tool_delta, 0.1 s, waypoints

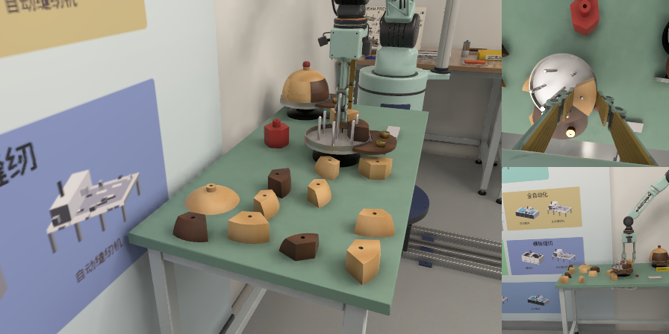R 270 384 1191, 1 100 0, 41 -1 91, 52. Base. Camera 512, -1 43 90, 100 2 0

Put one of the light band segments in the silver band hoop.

R499499518501500501491 B500501500
